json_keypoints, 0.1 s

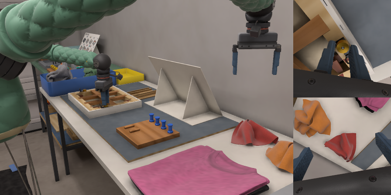R 734 -624 322, 0 0 -100, -63 78 0, 110. L 616 121 73, 0 0 -100, -84 -54 0, 25. Base. Camera -107 -1094 530, 60 74 -30, 76 -64 -4
{"right": {"points": [733.3, -624.5, 441.9, 774.6, -674.9, 322.0, 693.2, -573.5, 321.8]}, "left": {"points": [615.6, 120.9, 193.0, 596.7, 108.5, 73.0, 634.4, 133.0, 73.0]}, "base": [0.0, 0.0, 0.000]}

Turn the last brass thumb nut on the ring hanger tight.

{"right": {"points": [733.4, -624.5, 441.8, 774.6, -675.1, 321.9, 693.3, -573.7, 321.7]}, "left": {"points": [616.2, 120.6, 192.5, 604.9, 101.0, 72.6, 627.1, 140.1, 72.5]}}
